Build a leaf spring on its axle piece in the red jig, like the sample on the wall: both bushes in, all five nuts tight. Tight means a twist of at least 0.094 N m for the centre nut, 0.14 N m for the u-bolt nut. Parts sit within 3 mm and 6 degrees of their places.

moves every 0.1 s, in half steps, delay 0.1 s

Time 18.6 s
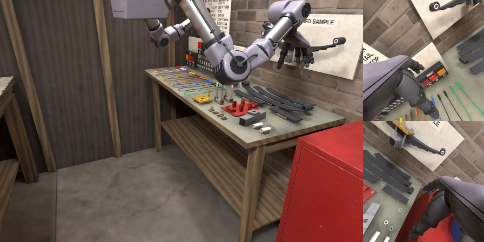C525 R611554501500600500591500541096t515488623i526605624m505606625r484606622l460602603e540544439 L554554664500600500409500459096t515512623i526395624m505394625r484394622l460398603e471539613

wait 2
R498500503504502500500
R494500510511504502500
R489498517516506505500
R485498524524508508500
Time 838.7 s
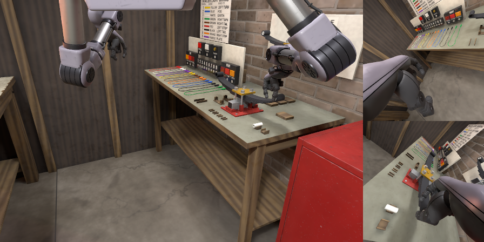C525 R595589503510599504477498597014t515526624i522566626m505543574r489540566l473538559e585530399 L426555551500600500480500402038t515490615i524418617m505457574r489460566l473462559e412551460

R420554480500502500500t500497500i500503500
R443586485
R476602492
R497588498
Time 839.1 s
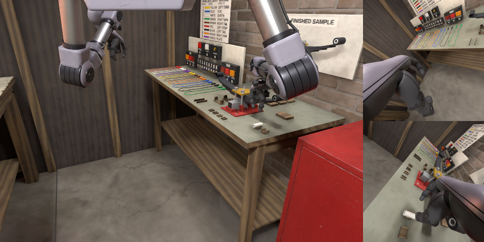C525 R583605500510599504477498597018t515523624i522570626m505543574r489540566l473538559e565541399 L426555551500600500480500402038t515490615i524418617m505457574r489460566l473462559e412551460

R499562502
R499532502
R500512500
R500502500
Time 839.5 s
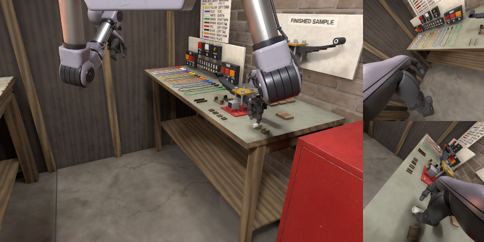C525 R583613501510599504477498597018t515523624i522570626m505543574r489540566l473538559e561544402 L426555551500600500480500402038t515490615i524418617m505457574r489460566l473462559e412551460

hold
hold
R501498498
hold
hold
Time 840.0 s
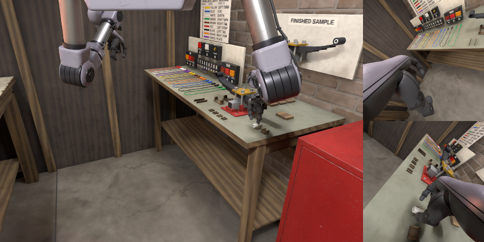C525 R583613500510599504477498597018t515523624i522570626m505543574r489540566l473538559e562544401 L426555551500600500480500402038t515490615i524418617m505457574r489460566l473462559e412551460

hold
R500514500
R499528497502498501500
R500534496
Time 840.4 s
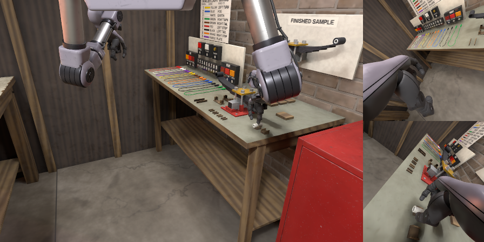C525 R583614500510599504477498597018t515523624i522570626m505543574r489540566l473538559e561544402 L426555551500600500480500402038t515490615i524418617m505457574r489460566l473462559e412551460

R503528495
R502516497
hold
R500500500
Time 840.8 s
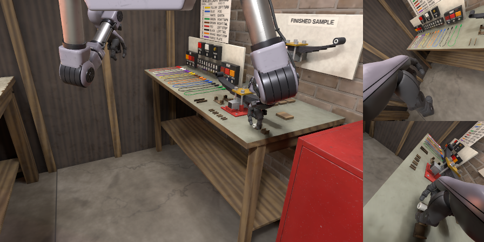C525 R583620499509599505477497597019t515523624i522570626m505543574r489540566l473538559e560545403 L426555551500600500480500402038t515490615i524418617m505457574r489460566l473462559e412551460

Rt500502500i500498500
Rt500505500i499494500
hold
Rt500504500i499494500
Rt500504500i499494500
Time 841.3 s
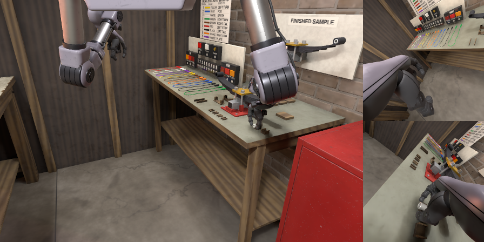C525 R583620499509599505477497597012t515528624i522564626m505543574r489540566l473538559e560545403 L426555551500600500480500402038t515490615i524418617m505457574r489460566l473462559e412551460

Rt500504500i499494500
Rt500504500i500499499
Rt500504500
Rt500504500i500500499
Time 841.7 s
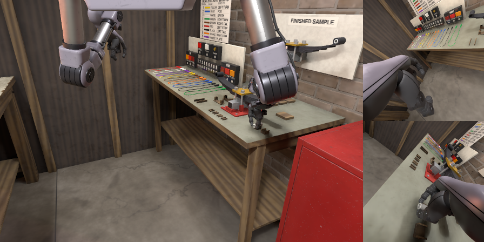C525 R583620500509599505477497597006t515531624i522561626m505543574r489540566l473538559e560545403 L426555551500600500480500402038t515490615i524418617m505457574r489460566l473462559e412551460

Rt500504499i499492498
Rt501512495i498482494m500500497r500501498l500500498
Rt503521491i498474489r500500497
Rt503523490i498474488m500500497l500500497
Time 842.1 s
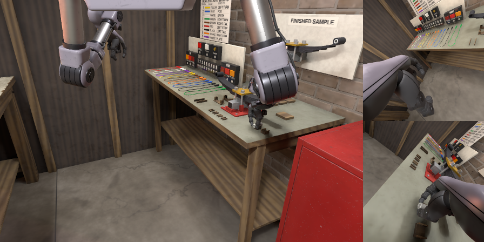C525 R583620500509599505477497597004t515533624i522560625m505543573r489540565l473538559e560545403 L426555551500600500480500402038t515490615i524418617m505457574r489460566l473462559e412551460

Rt504523491m500500497r500500497
Rt504522492m500500497r500500497l500500498
Rm500500497l500500498
Rm500500497r500500497l500500498
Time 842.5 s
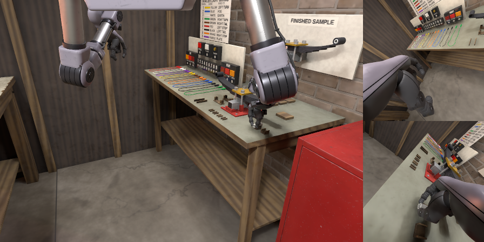C525 R583620500509599505477497597002t514535623i522559625m505544569r489540561l473538556e560545403 L426555551500600500480500402038t515490615i524418617m505457574r489460566l473462559e412551460

R501498498
R501478498m500500497r500501497l500501498
R503458499
R503450499
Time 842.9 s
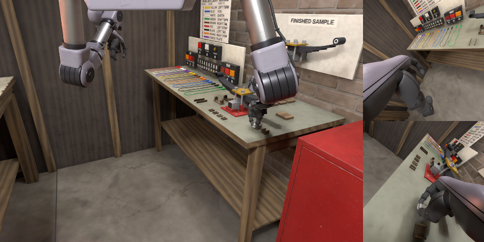C525 R583617499509599505477498597001t512535623i521558625m505544565r488541558l473539553e562544401 L426555551500600500480500402038t515490615i524418617m505457574r489460566l473462559e412551460

R499458502t507522491i498477489m500501498r500501499l500501498
R499474502
hold
Rt508522491r500501499
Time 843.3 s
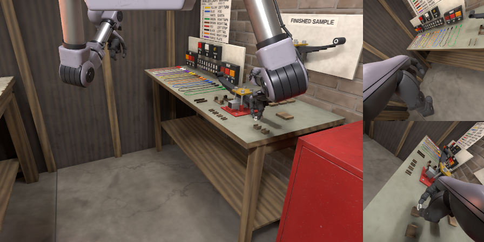C525 R584610500509599505477497597001t511535623i521557625m505544563r488542556l472540551e564542399 L426555551500600500480500402038t515490615i524418617m505457574r489460566l473462559e412551460

hold
B501501501
B506506511
R499500502 B515515528
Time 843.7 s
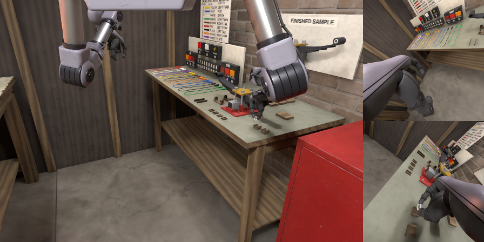C525 R583610500509599505476497597001t512535623i521557625m505545563r488543556l472540551e564542399 L426555551500600500480500402038t515490615i524418617m505457574r489460566l473462559e412551460

Rt508522491l500501500 B525524546
B531530555
B530530554
B524524544
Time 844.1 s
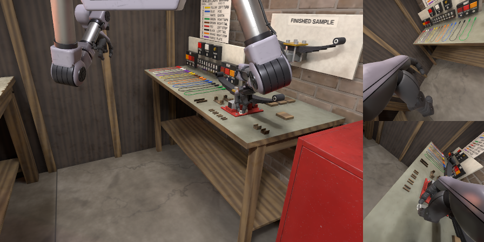C525 R565609526509599506464497593002t513535623i521557625m505545563r488543556l472541551e558542427 L401555555500600500493500400038t515490615i524418617m505457574r489460566l473462559e398551463

B514513526
hold
hold
hold
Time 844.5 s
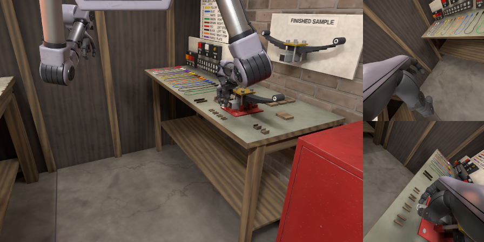C525 R553610538508599507458498591002t513535623i521558625m505545563r488543556l472541551e555542435 L389555556500600500500500400038t515490615i524418617m505457574r489460566l473462559e393551464

hold
hold
Rt508522491
hold
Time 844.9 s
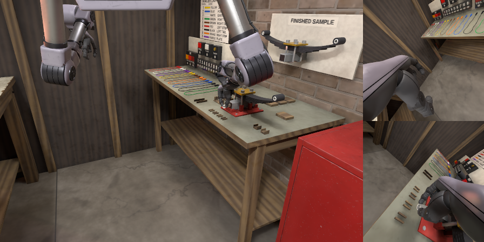C525 R554610536508599507458497591002t513535623i521558625m505545563r488543556l472541551e555542434 L390555556500600500500500400038t515490615i524418617m505457574r489460566l473462559e394551464

hold
R494488529501498498500
R486476560
R473462599502496497500
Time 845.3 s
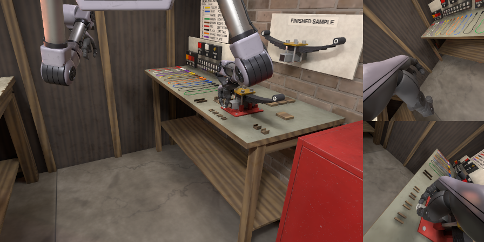C525 R554608540509599507457497590002t516534624i521558625m505545563r488543556l472541551e553544439 L390555555500600500500500400038t515490615i524418617m505457574r489460566l473462559e394551464

R466456618502494497500
R466454632503494495500t501522491i498478489
R471454636503494495500t500516493i499484492
R502502494500500500500t498494503i501508504m500499511r500497511l501497509
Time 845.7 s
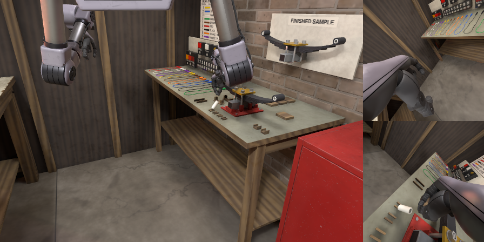C525 R548601561510599509454497589000t517541622i521550622m505545563r488543556l472541551e545549457 L390555556500600500500500400038t515490615i524418617m505457574r489460566l473462559e394551464

Rt500497503i500505504
Rt500499503i500502503
Rt500503501i500497501l500500502
Rt500505500i500495499
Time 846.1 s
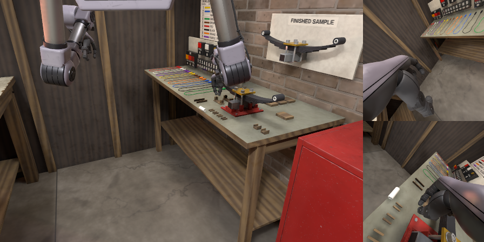C525 R548601561510599509454497589000t515538625i521554626m505543574r489540566l473538560e545549456 L390555556500600500500500400038t515490615i524418617m505457574r489460566l473462559e394551464

Rt501510497i499489496m500500499r500501499l500500499
Rt502519492i498480491m500500497r500500497l500500497
Rt504526488i498474486
Rt504524489m500500497r500500497
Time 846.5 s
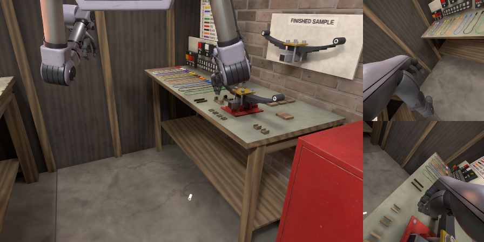C525 R548601560510599509454497589000t514542624i521550625m505544573r489540565l473538559e545549456 L390555556500600500500500400038t515490615i524418617m505457574r489460566l473462559e394551464

Rm500500497r500500497l500500498
Rm500500497r500500497l500500498
Rt507516492i499484491m500500497r500500497l500500498
Ri499487492m500500497r500500497l500500498
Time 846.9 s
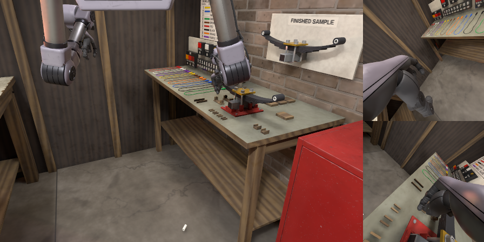C525 R548601560510599509454497589000t511551621i520539621m505544569r489540561l473538555e545549456 L390555556500600500500500400038t515490615i524418617m505457574r489460566l473462559e394551464

Rm500500497r500501497l500501498
Rt505497502i500505502m500500497
Rt507516493i499486492r500501499l500501499
Rt507517493m500500497r500501499l500501499
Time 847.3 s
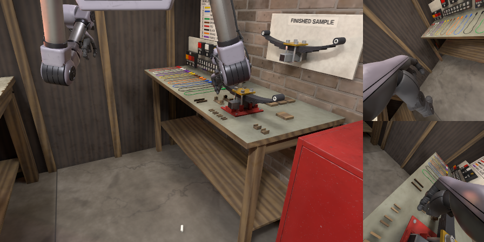C525 R549601560510599509454497589000t510550621i520542622m505544566r488541558l473539553e545549456 L390555556500600500500500400038t515490615i524418617m505457574r489460566l473462559e394551464

Rm500501498r500501499l500501498
Rt505492504i501509504m500500502r500500502l500500501
Rm500499505r500499505l500499504
Rt505493503m500498507r500499506l500499505
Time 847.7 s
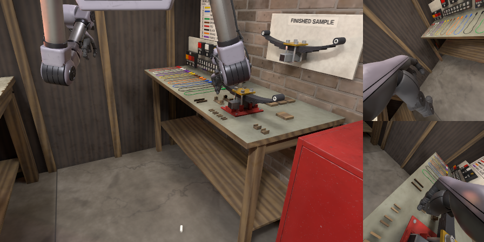C525 R549601560510599509454497589000t510549622i520543623m505545565r488541558l473539553e545549456 L390555556500600500500500400038t515490615i524418617m505457574r489460566l473462559e394551464

Rt507516493i499486492m500499504
Ri499485492m500500499r500501499l500500499
Rt507517492i499484491m500500497r500500497
Rt507517492i499485492m500500497r500500497
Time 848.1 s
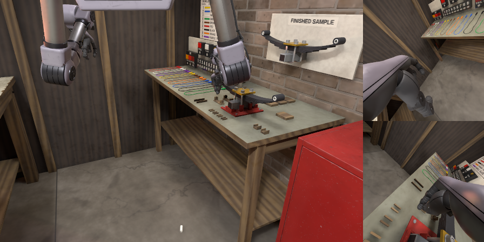C525 R549601560510599509454497589000t510551621i520541622m505544569r489541562l473538556e545549456 L390555556500600500500500400038t515490615i524418617m505457574r489460566l473462559e394551464

Rt507516492i499486492m500500497r500501497l500501498
Rt505492503i501509504m500500497r500501497l500501498
Rm500499500r500500501l500500501
Rm500499503r500499504l500499503
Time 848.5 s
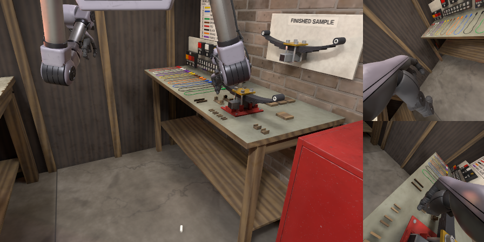C525 R548601560510599509454497589000t510549622i520543623m505545567r488542558l472539553e545549456 L390555556500600500500500400038t515490615i524418617m505457574r489460566l473462559e394551464

Rt507519492i498483490m500499504r500499505
Rt507520491i498482489m500500499r500501500l500500499
Rt507518492i499484491m500500497r500500497
Rm500500497r500500497
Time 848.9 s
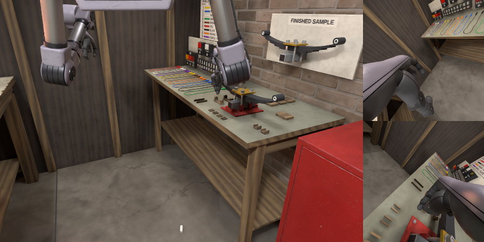C525 R548601560510599509454497589000t510551621i520540621m505544569r489541562l473538556e545549456 L390555556500600500500500400038t515490615i524418617m505457574r489460566l473462559e394551464

R500498496500506500500t507516492m500500498r500500498l500500499
R504494479500524500500t506508496i499494496m500499500r500500501l500500501
R506490457500544500500t504499501i500503502m500500502r500499505l500499504
R507490436502562501500t503489503i501514504m500498505r500498507l500499505
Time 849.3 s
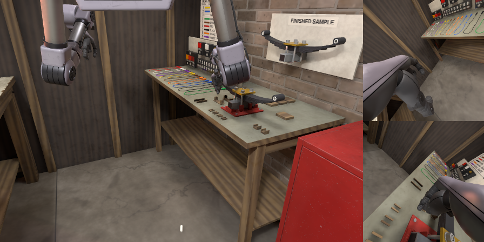C525 R549600557511599507464497593000t510551621i520540621m505545568r488541559l473538554e543549450 L390555556500600500500500400038t515490615i524418617m505457574r489460566l473462559e394551464

R508492427502574501500t503489503i501513504r500499505l500499504
R506492423499582502500t503488503i501516504m500499504r500500503
R504490427500582500500t504495502i500507502m500500502l500500501
R505488428500582500500t504492502i501510502
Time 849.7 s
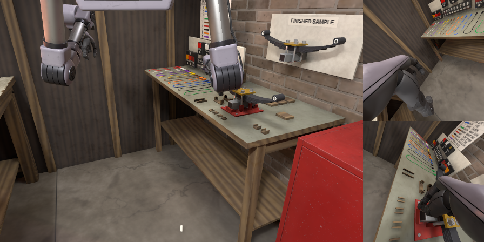C525 R551598542512599501516497599000t510546622i520545624m505543573r489540566l473537559e530550436 L390555556500600500500500400038t515490615i524418617m505457574r489460566l473462559e394551464

R506490426500582500500t505496503i501506502
R513492428500582500500t504492502i501511502
R513492428500582500500t505496502i501508502
R513492428498582499500t504492502i501511502
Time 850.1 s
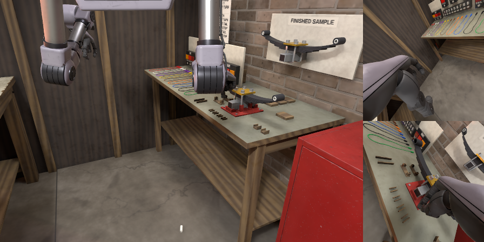C525 R552596529510599496562497579000t510546623i520545624m505543574r489540566l473537559e520549431 L390555556500600500500500400038t515490615i524418617m505457574r489460566l473462559e394551464

R511492429497582501500t505496502i501506502
R514492429497582501500t504493502i501513503
R516492425500582500500t505496502i501507502
R514492429498580499500t504493502i501511502
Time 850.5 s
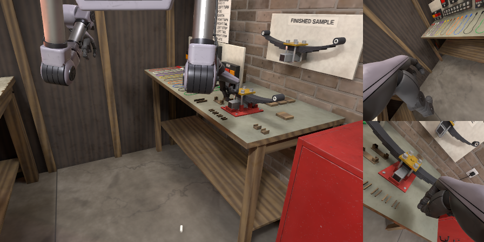C525 R555594512505600491597497525000t510545622i520545624m505543574r489540566l473537559e514548429 L390555556500600500500500400038t515490615i524418617m505457574r489460566l473462559e394551464

R512492432497576501500t505496502i501507502
R509494444497564501500t504492502i501511502
R506496457497548501500t503489502i501514502
R503498476497528501500t503486502i502518502
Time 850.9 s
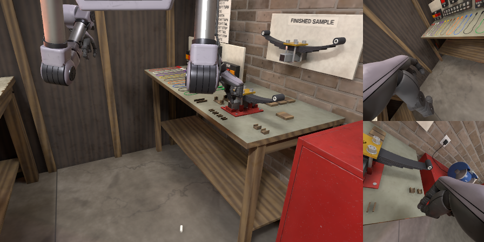C525 R557593499500600490597498475000t510545622i520545624m505543574r489540566l473537559e518548429 L390555556500600500500500400038t515490615i524418617m505457574r489460566l473462559e394551464

Rt503483502i502520502
Rt503486501i502515500
Rt502489500i501510500
hold
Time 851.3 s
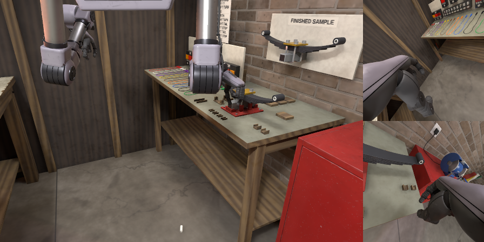C525 R557593497499599490595498468013t514527624i522566625m505543574r489540566l473537559e519548430 L390555556500600500500500400038t515490615i524418617m505457574r489460566l473462559e394551464

Rt500497500 B503503501
B509511502
B517521504
B524529506
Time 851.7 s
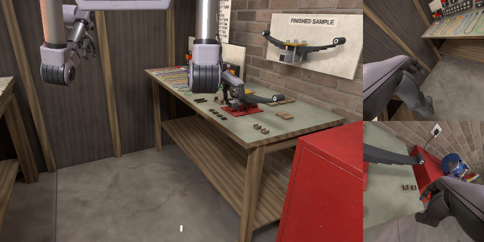C525 R554593500499599489595498468020t515522624i523570626m505543574r489540566l473537559e515548434 L387555557500600500500500400038t515490615i524418617m505457574r489460566l473462559e390551467

B531537508
B536544510
B540549511
B543552512
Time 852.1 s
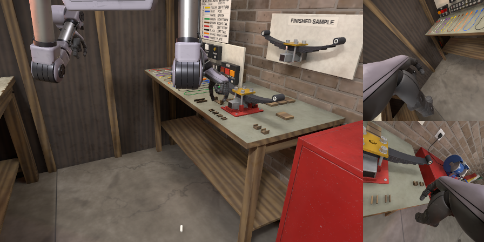C525 R540593512499599489595498470020t515522624i523570626m505543574r489540566l473537559e503548444 L371555567500600500502500400038t515490615i524418617m505457574r489460566l473462559e378551475

B544553512
B544553512
B541550511
B538547510
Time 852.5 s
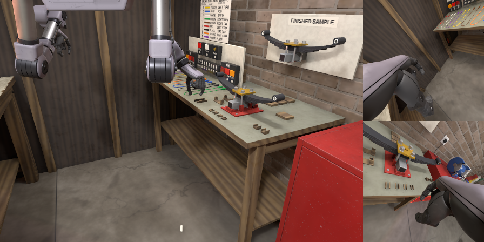C525 R512593535500599489596498474020t515522624i523570626m505543574r489540566l473537559e476548468 L342555583500600500506500400038t515490615i524418617m505457574r489460566l473462559e349551493

B534542509
B528534507
B522526506
B514517504
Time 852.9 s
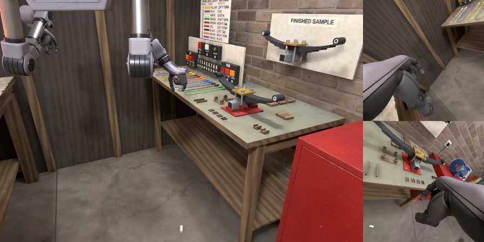C525 R495593548500599489597498476020t515522624i523570626m505543574r489540566l473537559e462548478 L323555592500600500508500400038t515490615i524418617m505457574r489460566l473462559e336551501

hold
hold
hold
hold
